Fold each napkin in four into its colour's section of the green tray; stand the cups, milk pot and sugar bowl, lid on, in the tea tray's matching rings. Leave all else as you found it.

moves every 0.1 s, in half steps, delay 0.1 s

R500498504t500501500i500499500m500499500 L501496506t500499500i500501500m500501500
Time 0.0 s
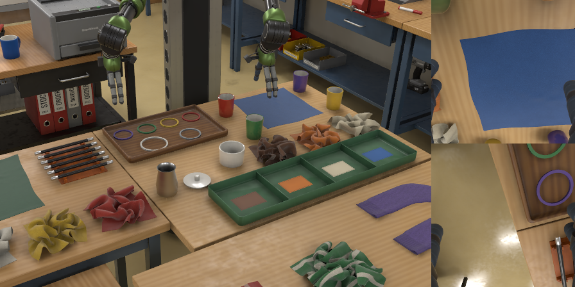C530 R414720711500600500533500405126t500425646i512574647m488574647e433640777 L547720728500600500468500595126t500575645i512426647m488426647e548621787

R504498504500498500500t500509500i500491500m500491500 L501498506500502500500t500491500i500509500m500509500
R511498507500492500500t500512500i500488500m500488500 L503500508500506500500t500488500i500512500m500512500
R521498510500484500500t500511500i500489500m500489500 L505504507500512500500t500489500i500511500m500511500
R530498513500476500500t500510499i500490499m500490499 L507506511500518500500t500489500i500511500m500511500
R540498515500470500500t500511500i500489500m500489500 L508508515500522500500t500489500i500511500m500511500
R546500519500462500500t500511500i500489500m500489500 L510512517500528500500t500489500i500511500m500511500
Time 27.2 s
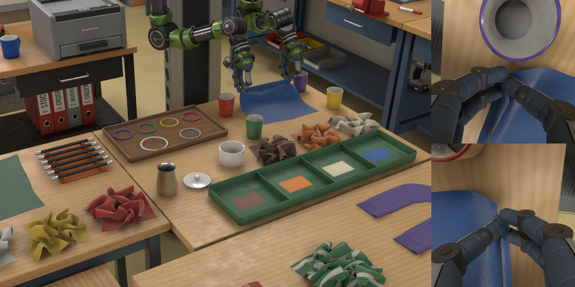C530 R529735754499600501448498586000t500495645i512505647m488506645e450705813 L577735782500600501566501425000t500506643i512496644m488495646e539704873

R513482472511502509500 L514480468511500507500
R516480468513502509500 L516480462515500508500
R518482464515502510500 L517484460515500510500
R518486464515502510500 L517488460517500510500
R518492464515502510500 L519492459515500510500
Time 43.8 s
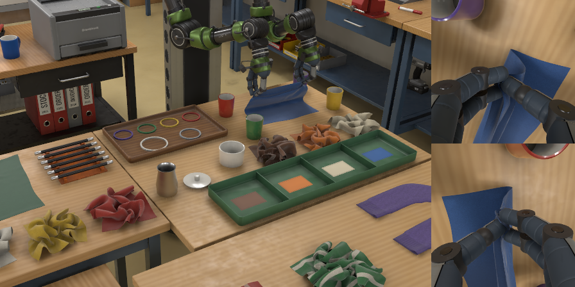C530 R539727732491598515452482586000t500495645i512505647m488506645e473695792 L587728761491598515565518426000t500506643i512496644m488495646e551704839

R492432517476498485500 L492432517476496485500
R492432515476498485500 L492430517476496485500
R492432515476498485500 L490430517476496485500
R489432513476498487500 L492430515478496486500
R491432513479498488500 L491432513479496488500
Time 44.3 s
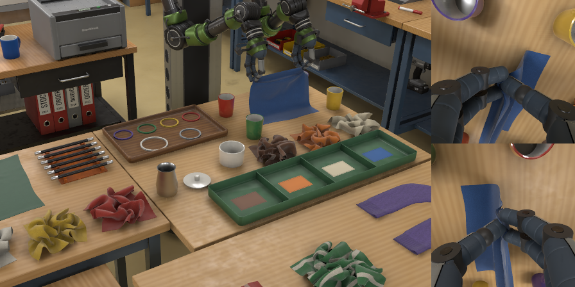C530 R538714735501600499449502586000t500495645i512505647m488506645e468699798 L586714764501600498567498426000t500506643i512497644m488495646e548705846

R491432513480498488500 L493432513480496488500
R493432513482500488500 L493434513480496488500
R493434513483500490500 L493434513483496490500
R493438511483500490500 L493438513483496490500
R493444511485500492500 L493444511485496492500
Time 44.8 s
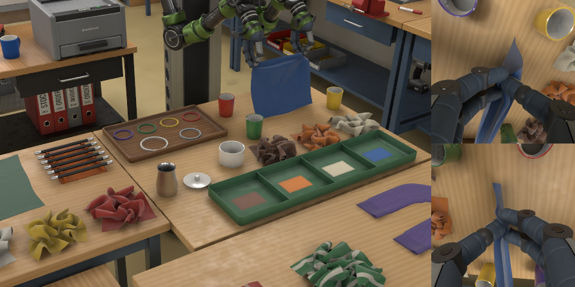C530 R537701737509598485450518584000t500495645i512505647m488506645e466700801 L585701765509598485569482429000t500506643i512497644m488495646e547705849

R493454509487500493500 L495454509487498493500
R495466507491500495500 L497466506491498495500
R496478504 L496478504
R498488502498500498500 L498488502
R498494500
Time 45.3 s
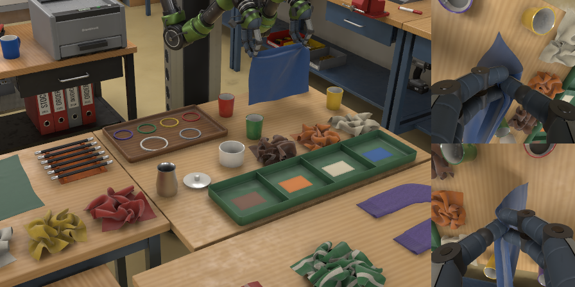C530 R537692738514596477450527583000t500495645i512505647m488506645e466700802 L584692767514596477569474432000t500506643i512497644m488495646e547705849

hold
hold
hold
hold
hold
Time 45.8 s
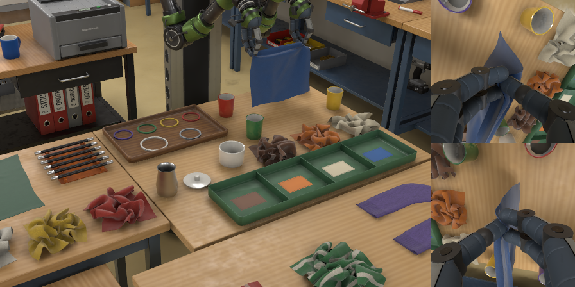C530 R537692738514596477450527583000t500495645i512505647m488506645e467700802 L584692767514596477569474433000t500506643i512497644m488495646e547705849

hold
hold
hold
hold
hold
